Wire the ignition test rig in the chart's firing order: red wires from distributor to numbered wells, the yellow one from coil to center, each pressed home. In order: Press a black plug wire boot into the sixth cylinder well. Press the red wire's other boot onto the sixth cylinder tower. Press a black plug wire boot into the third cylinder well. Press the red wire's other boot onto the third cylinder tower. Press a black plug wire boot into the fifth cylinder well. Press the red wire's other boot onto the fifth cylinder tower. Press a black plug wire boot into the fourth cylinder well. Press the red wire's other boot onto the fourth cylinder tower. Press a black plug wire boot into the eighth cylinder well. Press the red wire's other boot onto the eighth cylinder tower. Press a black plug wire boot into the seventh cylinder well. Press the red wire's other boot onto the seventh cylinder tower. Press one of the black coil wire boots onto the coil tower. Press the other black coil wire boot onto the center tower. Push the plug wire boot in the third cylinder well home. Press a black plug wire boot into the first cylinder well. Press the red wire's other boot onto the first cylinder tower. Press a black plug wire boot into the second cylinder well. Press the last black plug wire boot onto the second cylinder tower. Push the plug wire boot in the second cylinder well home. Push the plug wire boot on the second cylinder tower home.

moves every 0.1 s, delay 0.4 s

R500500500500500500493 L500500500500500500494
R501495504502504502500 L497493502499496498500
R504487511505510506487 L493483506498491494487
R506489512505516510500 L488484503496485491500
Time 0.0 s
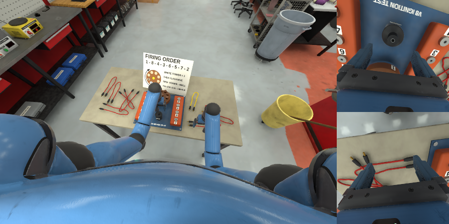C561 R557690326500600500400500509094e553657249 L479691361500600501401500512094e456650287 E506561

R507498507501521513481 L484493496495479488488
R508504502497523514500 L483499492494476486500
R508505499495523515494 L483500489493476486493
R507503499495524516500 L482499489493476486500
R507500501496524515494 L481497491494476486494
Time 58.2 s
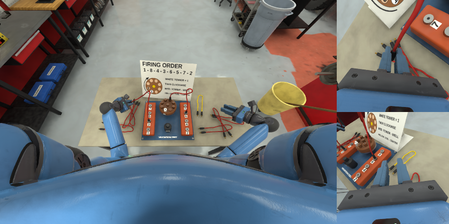C563 R585659335439544566573499568023e559656251 L430685362526574562548545425014e442656253 E500563

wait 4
L511492500506502494500
L523485500511504487500
L528484499515503484500
L528486499518501482500
L523485500519498481500
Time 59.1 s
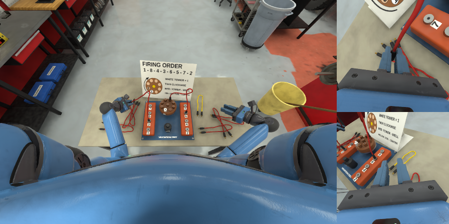C563 R585659335439544566573499568023e559656251 L430685362526574562549545425014e442656253 E500563

L518481500519495482500
L515475500519493483500
L513470500519491484500
L515464501517489485500
L518460502515489486500
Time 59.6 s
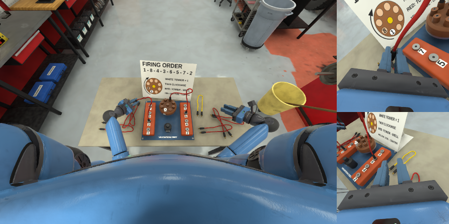C563 R585659335439544566573499568023e558656252 L443677362546543578561549437014e446656243 E500563

L521464505512489487500
L524472508508488489500
L524484512503487491500
L522494514499487492500
L521499512498486493500
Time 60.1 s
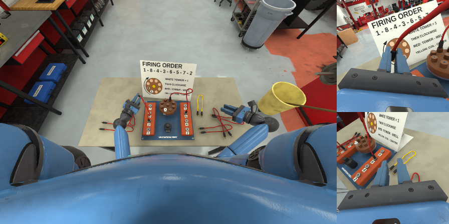C563 R585659335439544566573499568023e559656251 L452659363537502593584543466014e448655231 E500563

L521502509497485494500
L522503504496485493500
L522503498494485491500
L522505494489487490500
L524510491484491489500
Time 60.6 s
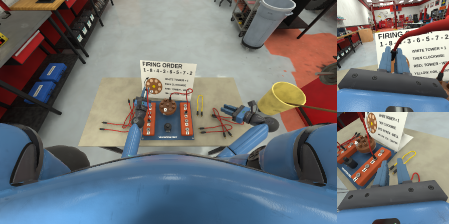C563 R585659335439544566573499568023e559656251 L465651369512492599595529491014e441655233 E500563

L528519491480497489500
L531525493479503491500
L532532500480507492500
L530536507483508493500
L520533512490506496500
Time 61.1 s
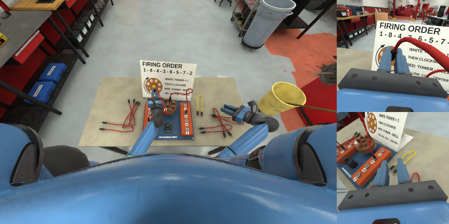C563 R585659335439544566573499568023e558656251 L478654368487510599598513512014e441656243 E500563

L509526514495503498500
L502515509
L499504503
hold
hold
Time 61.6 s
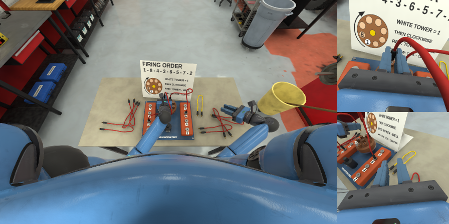C563 R585659335439544566573499568023e558656251 L493671369499542591600502500014e447656251 E500563

hold
hold
L501506501
L500511501
L499508499500501500500
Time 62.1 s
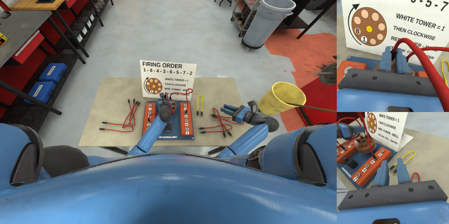C563 R585659335439544566573498568023e559656252 L494675372500543590600501499014e448656253 E500563

L498503497
L500500497
L502500497
L502501500
L500501502
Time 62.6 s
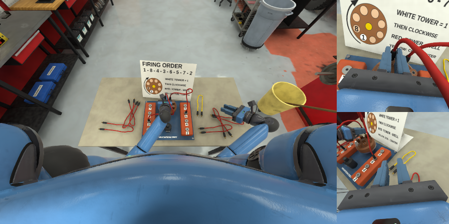C563 R585659335439544566573499568023e558656251 L494678372501543590600501498014e448656252 E500563

L499504500
L499508499
L500511498
L500512498
L500511498
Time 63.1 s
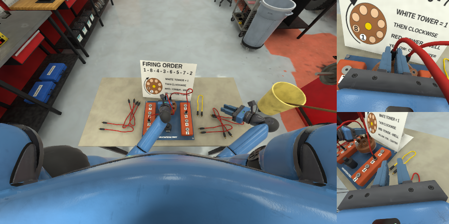C563 R585659335439544566573498568023e559656252 L494679372501543590600501498014e448656253 E500563

L499509498
hold
hold
L500502498
L500499498
